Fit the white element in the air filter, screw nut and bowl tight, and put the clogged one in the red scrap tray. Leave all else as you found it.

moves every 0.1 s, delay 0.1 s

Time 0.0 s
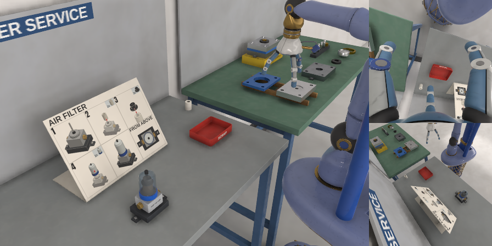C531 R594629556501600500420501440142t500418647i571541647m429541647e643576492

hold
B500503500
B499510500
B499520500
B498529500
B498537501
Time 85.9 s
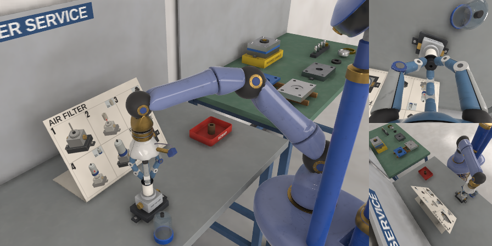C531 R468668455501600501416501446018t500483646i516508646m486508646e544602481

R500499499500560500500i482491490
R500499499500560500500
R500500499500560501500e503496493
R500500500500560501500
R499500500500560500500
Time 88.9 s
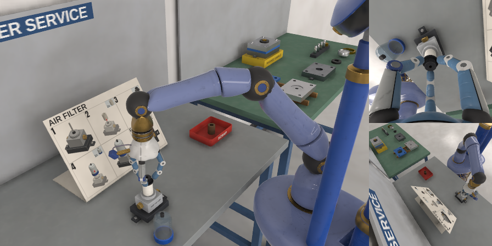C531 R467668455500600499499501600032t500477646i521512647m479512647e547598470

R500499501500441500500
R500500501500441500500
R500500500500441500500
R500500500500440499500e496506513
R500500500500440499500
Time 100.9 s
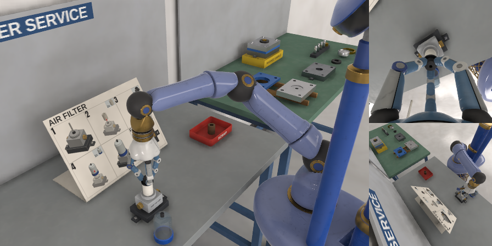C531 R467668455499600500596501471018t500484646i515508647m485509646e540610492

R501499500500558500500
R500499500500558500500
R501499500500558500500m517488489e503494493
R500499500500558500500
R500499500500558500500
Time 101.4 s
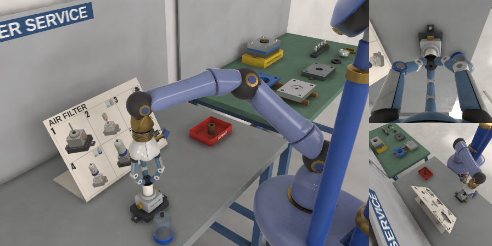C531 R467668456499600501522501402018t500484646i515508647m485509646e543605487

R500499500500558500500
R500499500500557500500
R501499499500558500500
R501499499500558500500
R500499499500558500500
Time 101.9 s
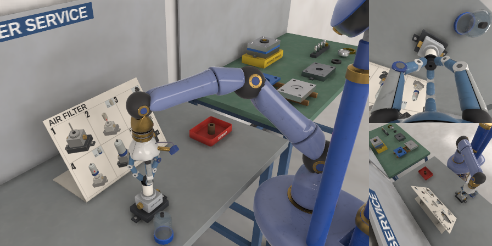C531 R468668455501600501427501432018t500484646i515508647m485509646e544602482

R500499500500558501500
R500499500500558501500e503496494
R500499500500558500500
R500499500499558500500
R500499499500558501500
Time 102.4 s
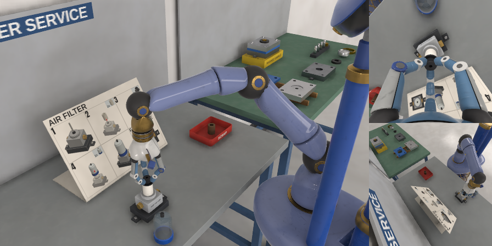C531 R468668455501600500405501530018t500483646i515508646m485508646e545600477

R500499500500558501500
R500499500500558500500
R500499500500558500500
R500499500500558500500
R500499500500558500500
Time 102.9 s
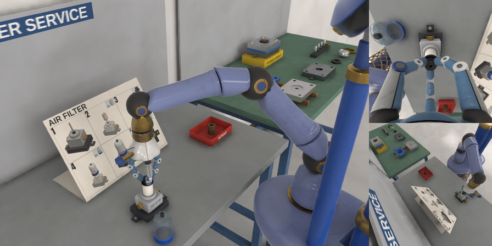C531 R467668455500600499478501598018t500484646i515508646m485508646e547598472

R500499500500558500500
R500499500501554500500t500511494i485492492m514492492
R500499500501535500500t500504499i495497498m505497498
Rt500499500i501500500m499500500
Ri501501500m499500500
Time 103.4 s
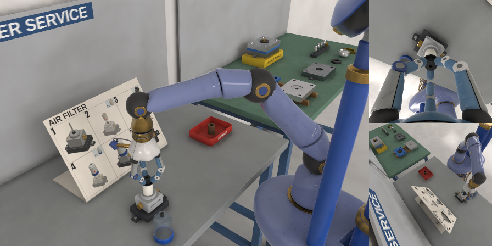C531 R467668455500600500564500577019t500483646i516509647m485509646e547597467

R500500501t500498500m498500500
Rt500498499i501501499m498501499
Rt500495499i504502499m496502499
Rt500495500i504502500m496502500
Rm498502500
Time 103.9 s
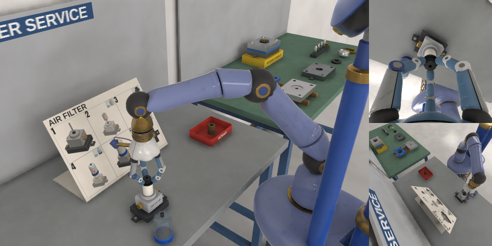C531 R467668455500600500565500576028t500478646i519510646m481511646e548597467

hold
R500501500
hold
hold
hold
R501499500500478500500
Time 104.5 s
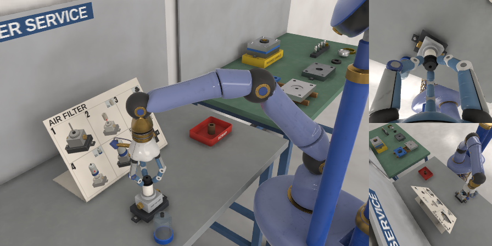C531 R467669455500600500565500576032t500476647i521512647m480512646e547597467

R501499500500456500500
R500499500500446500500e499501512
R499500500500445500500
R499500500499445500500
R500499500499445500500
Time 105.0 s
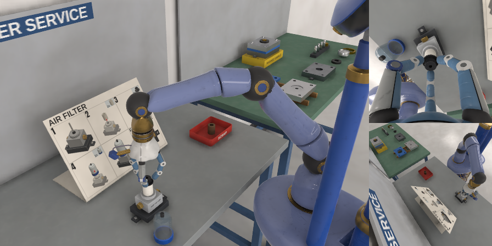C531 R467668455500600500511500599032t500476647i521511647m480512646e547598471

R501499500500445500500
R501500500500445500500
R501500500500446500500
R500500500500445500500
R500499500500445500500
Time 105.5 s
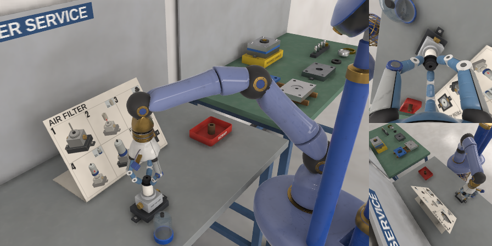C531 R468668455500600500417500555032t500476647i521511647m480512646e546599475

R500499500500448500500t500503500i497499500m501499500
R500500500500466500500t500505500i495498500m503498500
R500500500t500505500
Rt500505500i495497500m503498500
Rt500505500i495497500m504498500
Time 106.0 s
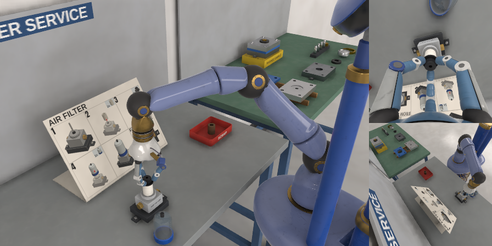C531 R468668455500600500401500489025t500480647i517510647m482511646e546600479

Rt500501500i495497500m504498500
Rt500504498i495497497m504497498
Rt500512494i486492491m513492493
Rt500519490i478487485m521488487
R500500500500503500500t500520489i477486484m523487485
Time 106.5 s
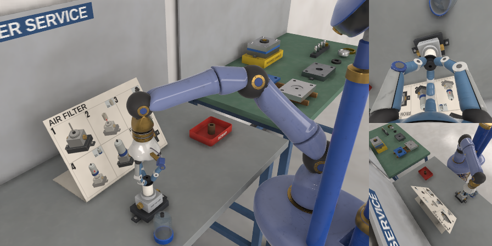C531 R468668455500600500401500489019t500483647i514508646m484509646e546600478

R500499500500520500500t500519490m522487486e500501499
R500499500500539500500
R500499500500549500500
R501499500500551500500m520486486
R500499500500551500500
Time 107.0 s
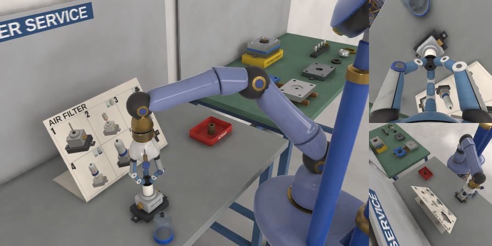C531 R468668455501600500410501543018t500483646i514508646m485510646e546600477

R500499500500550500500
R500499500500550500500
R500499500500551500500i475490484m518485487
R500498500500549500500
R501498501501544500500t500512494i480500491m509483492
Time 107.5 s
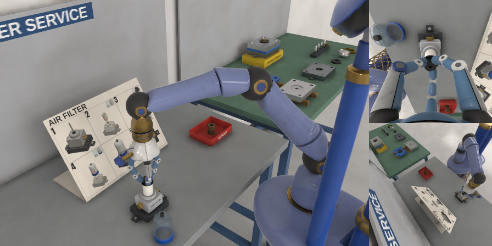C531 R467669455500600499479501598017t500484646i516502645m489514645e547598472

R501498501501536500500t500513494i478502491m507480492
R501498501500527500500t500515492i475502488m508477490
R501498501500516501500t500517491i472501486m510475488
Rt501518490i471502485m511473487
Rt501518490i471503486m510472487
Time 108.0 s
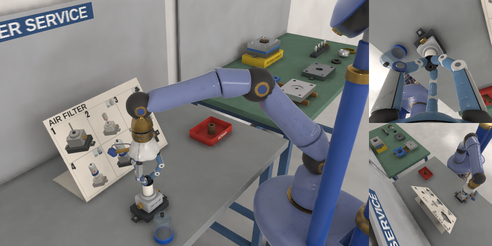C531 R467669455499600499527501596017t500484646i516501645m490515645e547598469

Rt501518490i471504486m510471486
R501498500500500500500t501514493i477500489m510478490
R501498501500497500500t500505498i493500498m504494498
R501498501500495500500t500499500i501500500m500501500
R501497501500493500500t500499500i501501500m499501500
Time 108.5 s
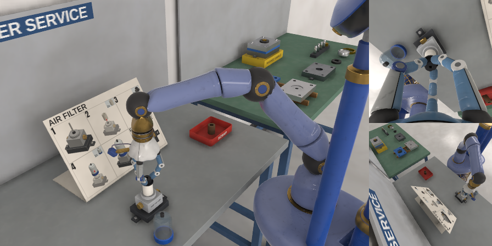C531 R467668455500600499524501597018t500483646i516500646m490515645e547598469

R501496501500492500500t500499500i501502500m498501500
R501492500500494500500t500498499i501502499m498501499
R501487499500494500500t500499499i500501499m498500500
R502483495500478500500t500493500i506507500m492501501
R504481491501459500500t500488500i510511501m485502501e501499505
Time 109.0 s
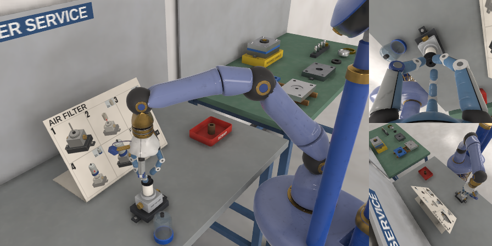C531 R467664455499600499510501599024t500480646i519502645m487516645e548597469

R507484486501448500500t500483500i514514501m481505501
R509489481500446499500t500483500i514513501m482505501
R512496474500446499500
R514501470500446500500
R515506469500446500500i502503500m498500500
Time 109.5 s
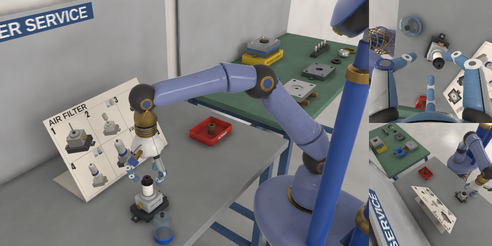C531 R472659445500600500426500567065t500459646i535519647m465521646e549596470

R513509471500447500500m499500500
R512511474500447499500
R510511479500447499500
R509512482500446499500
R507512485499446499500e494505508
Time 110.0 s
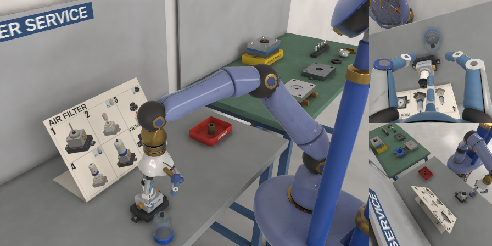C531 R479664431500600501403501477068t500458646i536521646m464521646e550595470

R506510489499446500500e493506510
R504509492500449500500
R502507495500468500500
R501505497
hold
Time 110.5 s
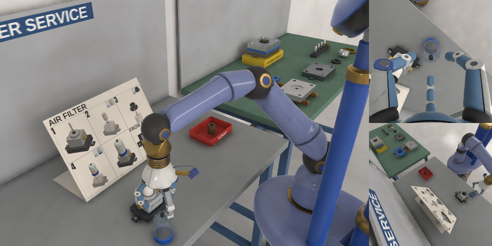C531 R481669427500600501447501415068t500458646i536521646m464521646e547598473

hold
R500500500500500500500
hold
R500501500500497500500t500502500i499499500m502499500
R500510500500483500500t500504500i494496499m506496499
R499520501500467500500t500502500i499499500m501499500
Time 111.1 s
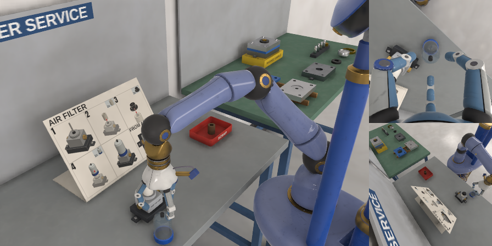C531 R481670427500600501450501413067t500459646i536521646m464521646e547598473

R499528501500459500500t500506499i493496499m507496499
R500531501500457500500t500499500i502501500m498501500
R500528500500457500500
R500523501500459500500t500501501i499499501m501499501
R501515500500474500500t500504501i497498501m503498501
